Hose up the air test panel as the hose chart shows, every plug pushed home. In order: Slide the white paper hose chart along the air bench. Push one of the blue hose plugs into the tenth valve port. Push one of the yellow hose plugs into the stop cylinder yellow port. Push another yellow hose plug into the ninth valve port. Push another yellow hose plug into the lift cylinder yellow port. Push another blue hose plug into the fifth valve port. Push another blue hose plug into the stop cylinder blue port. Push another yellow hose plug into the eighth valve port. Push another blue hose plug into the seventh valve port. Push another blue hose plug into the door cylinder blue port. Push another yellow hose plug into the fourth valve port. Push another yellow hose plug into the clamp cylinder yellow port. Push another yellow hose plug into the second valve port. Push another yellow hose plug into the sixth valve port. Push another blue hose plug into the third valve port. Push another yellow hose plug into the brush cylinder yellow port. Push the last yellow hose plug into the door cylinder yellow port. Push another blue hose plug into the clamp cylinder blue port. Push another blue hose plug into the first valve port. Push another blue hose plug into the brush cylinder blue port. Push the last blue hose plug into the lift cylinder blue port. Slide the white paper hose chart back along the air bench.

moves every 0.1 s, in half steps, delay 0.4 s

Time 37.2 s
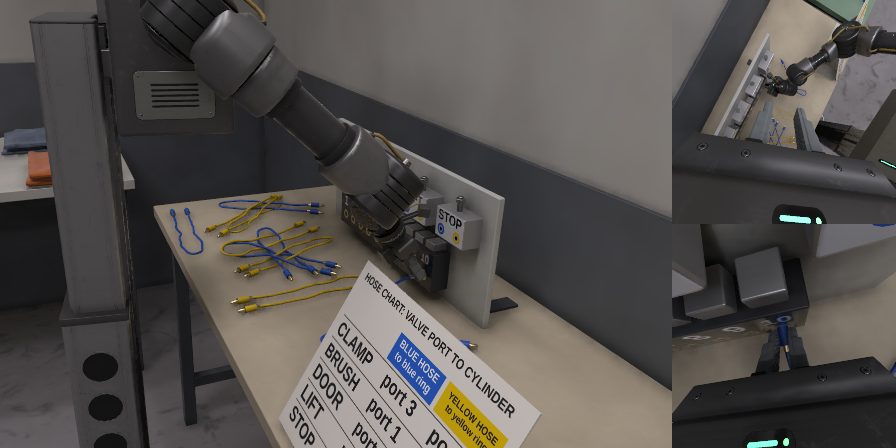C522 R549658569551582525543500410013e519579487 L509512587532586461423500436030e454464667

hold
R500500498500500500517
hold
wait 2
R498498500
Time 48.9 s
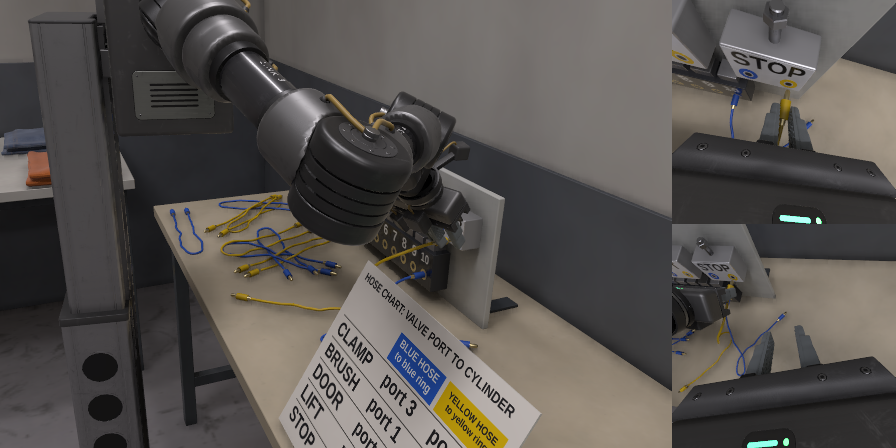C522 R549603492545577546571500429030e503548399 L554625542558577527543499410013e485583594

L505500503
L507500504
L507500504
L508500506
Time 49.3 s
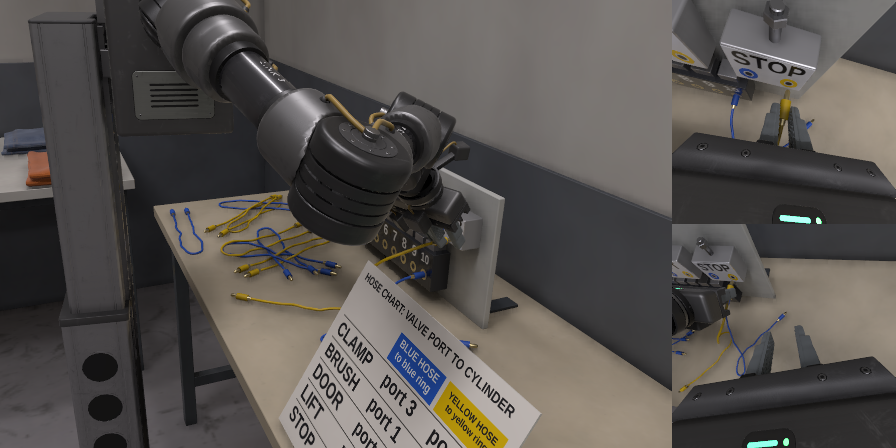C522 R549603492545577546571500429030e503548399 L554625542558577528543500410013e484583594

L510498506
L510498506
L510500506
L510500508
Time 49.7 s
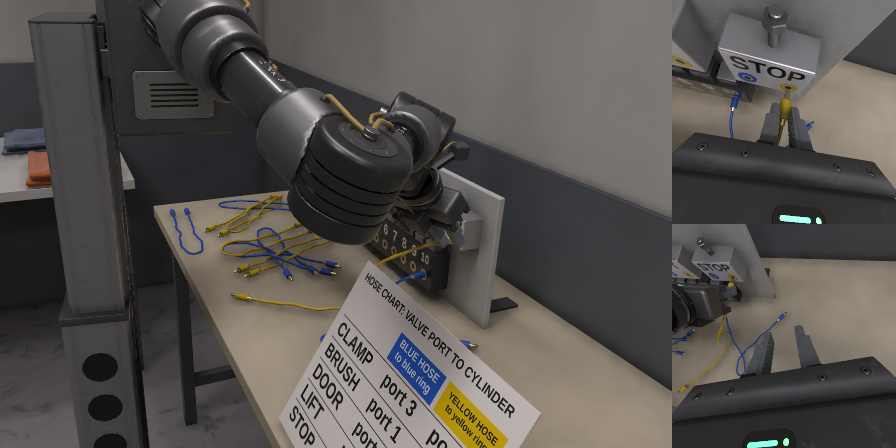C522 R549603492545577546571500429030e503548399 L556625543558577528543500410013e485582594

L512500507
L515500509
L513500509
L515500511
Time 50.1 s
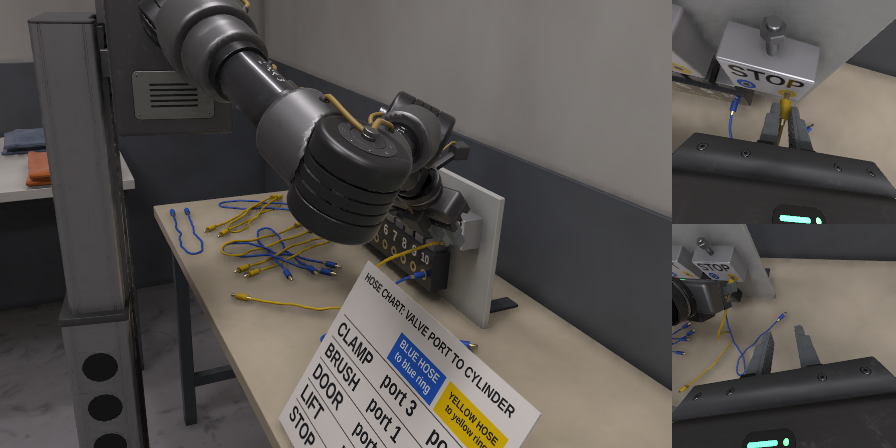C522 R549603492545577546571500429030e503548399 L557625544558577527543500410013e486581594

L517502512
L517502512
hold
hold
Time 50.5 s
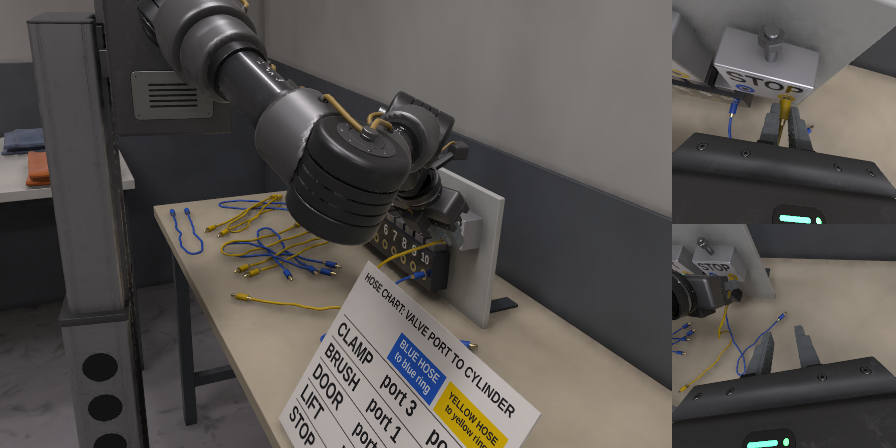C522 R548603492545577546571500429030e503548399 L559625544557577527543500410013e486581594

hold
L503500505
L496500501
L494500501
L494500501
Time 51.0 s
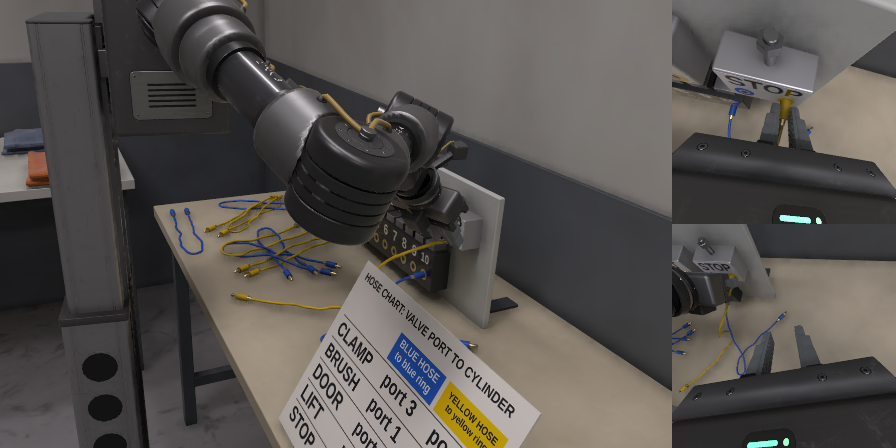C522 R548603492545577546571500429030e503548399 L560625545558577527543500410013e486581595

hold
hold
L498498500500500500500
hold
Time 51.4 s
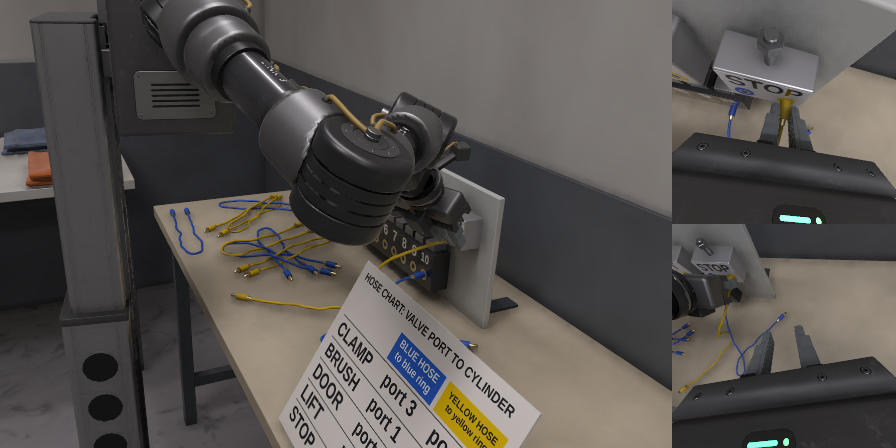C522 R549603492545577546571500429030e504548399 L560625545558577527543500410013e486581595

hold
hold
L498500500500500500500
hold
hold
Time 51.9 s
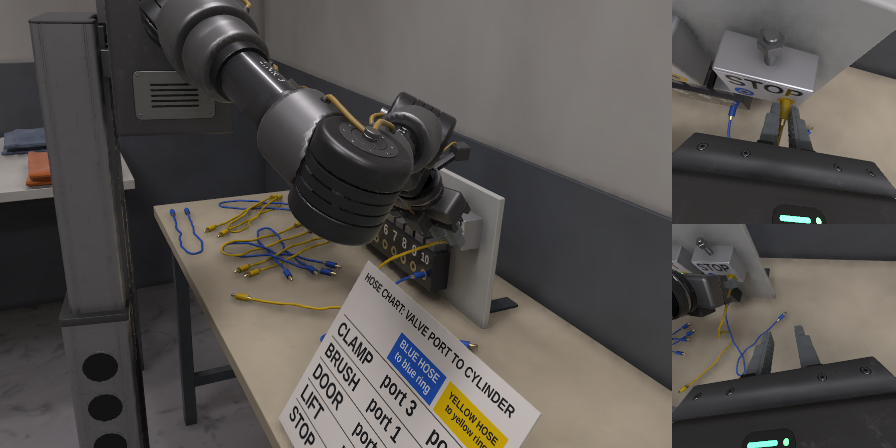C522 R549603492545577546571500429030e503548399 L560625545558577527543499409013e486581595

hold
L500500500
hold
hold
hold
hold
L500500500500500500517
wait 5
L487492499
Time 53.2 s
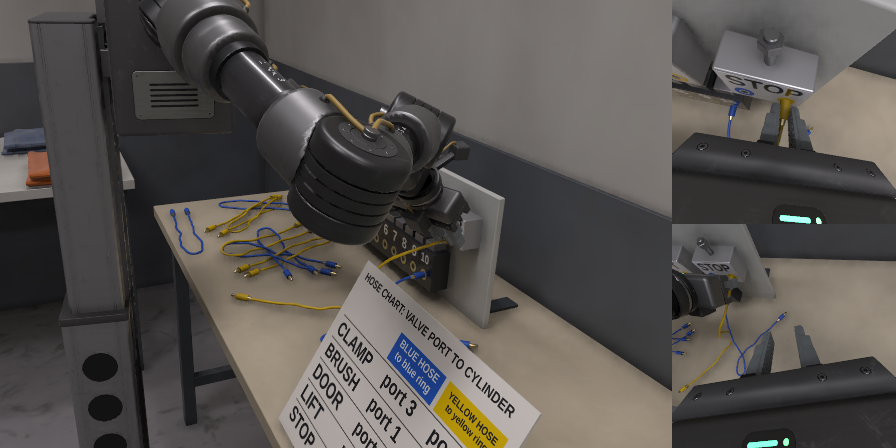C522 R549603492545577546571500429030e503548399 L560625545559576527543499409018e486581595

L467478490500498502500
L438470484
L406474488499500504500
L392484512498500507500
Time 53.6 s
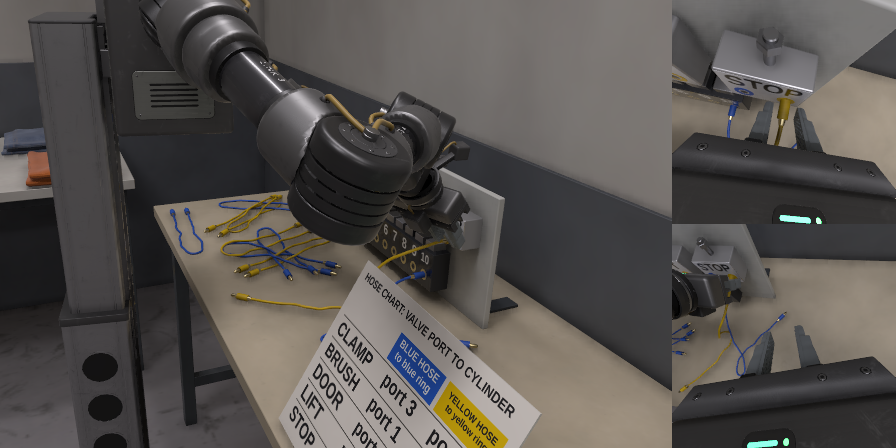C522 R549603492545577546571500429030e503548399 L559624545558576527543499409030e486581595

L397496550498498507500
L411506582498498507500
L424512599498500507500
L431514604498500507500
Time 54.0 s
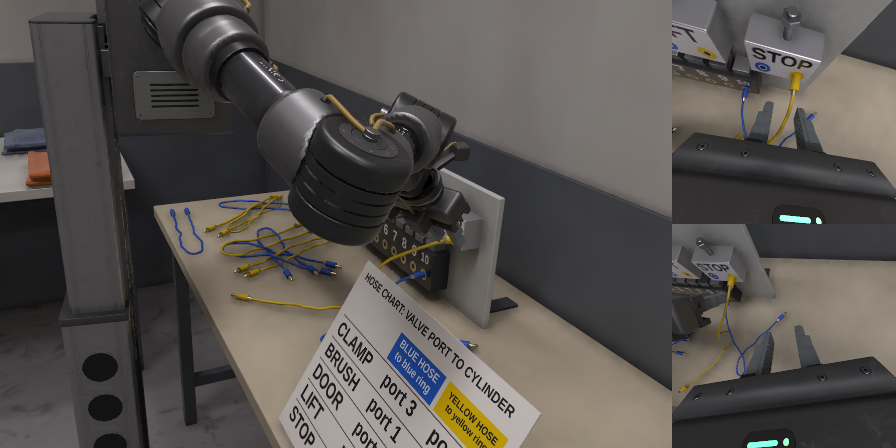C522 R549603492545577546571500429030e503548399 L544619542556578526543500410030e480587595

L431514604498498507500e405530575
L430512602499498506500
L430512600499500506500
L431512604499500504500
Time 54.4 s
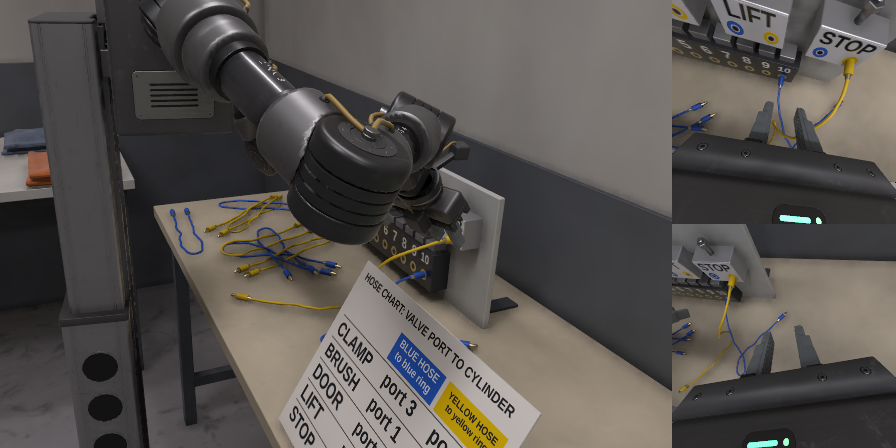C522 R549603492545577546571500429030e503548399 L525620560553582524543499410030e464597609

L431510606499500504500
L436508600499498504500
L446508583499498504500
L456506564
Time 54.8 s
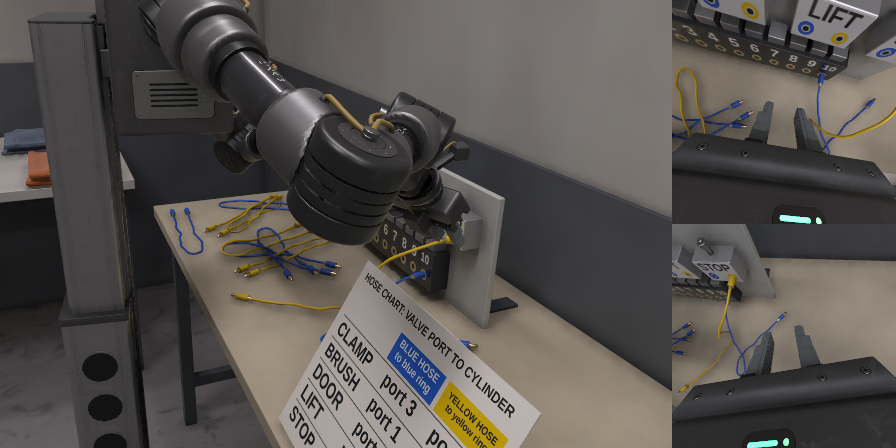C522 R549603492545577546571500429030e503548399 L510623582549584523543500410030e443602626

L470504545500500502500
L484504529
L495502514
L499500502500500500500
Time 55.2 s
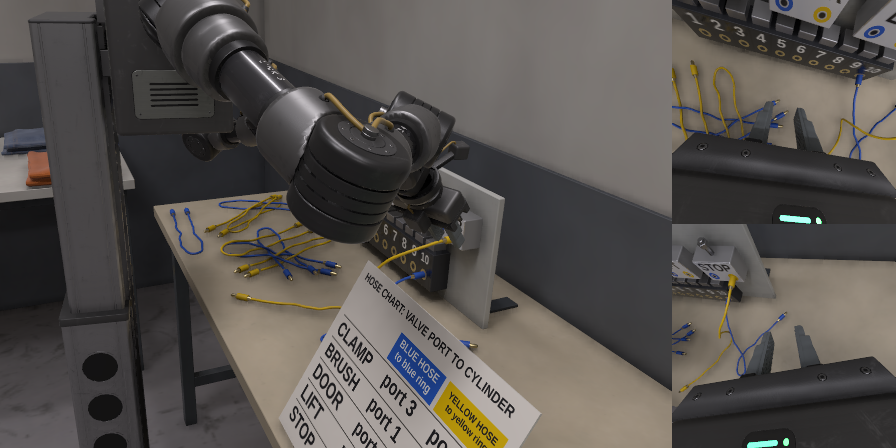C522 R549603493545577546571500429030e503548399 L497625602546586522543500410030e420599641

L500500500
hold
R498500500
R494506510500498502500
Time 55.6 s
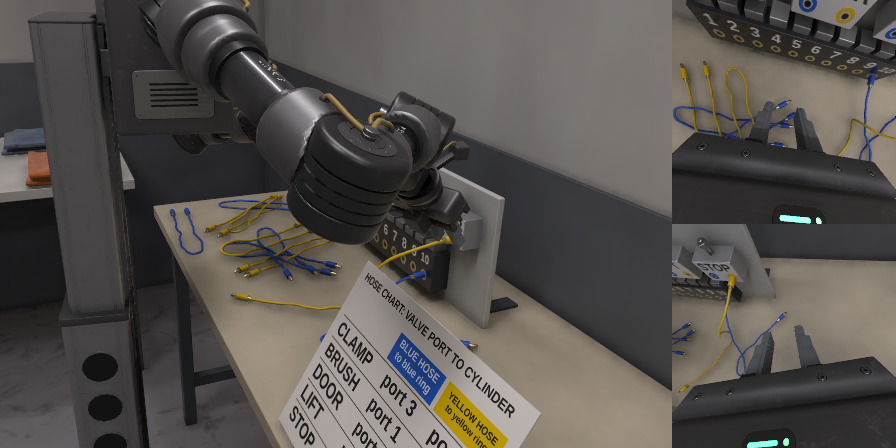C522 R549603492545577546571500429030e503548399 L494625607545586522543500410030e413597646

R486518528501492504500
R477530549504484507500e516522525
R463540567505478511500e525526533
R449548587505472513500e532536548
R435554603508464515500e536544561
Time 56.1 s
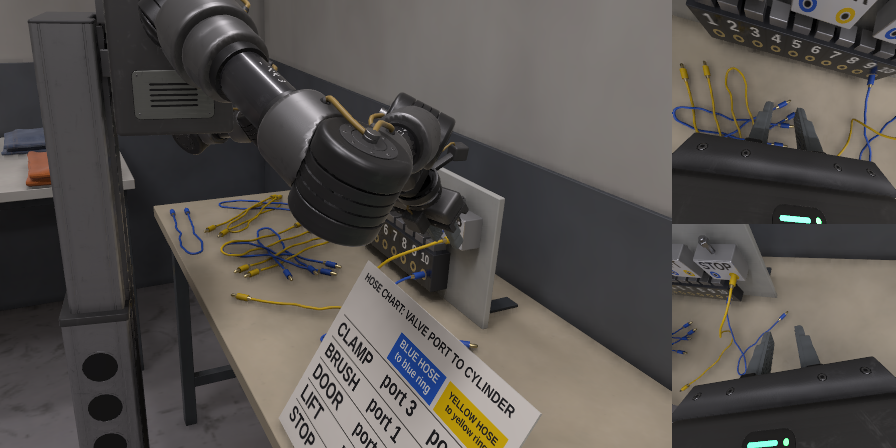C522 R548604494544577546572501430030e504549400 L494625607545586522543500410030e413597646

R419556615508458515500e541544572
R401556623507450513500e544544586
R387554625509446512500e543542599 L500500500
R376552621511442510500e541538607
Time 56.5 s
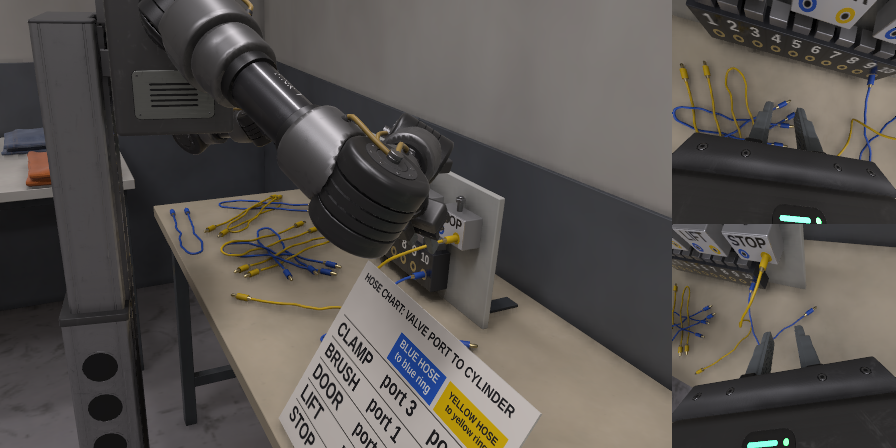C522 R539614510527578556583510445030e509555408 L494625607545586522543500410030e413597646

R365550612510438508500e539532618
R358546599509436504500e535524625
R356544583510434500500e530516631
R362544565512434497500e524506632
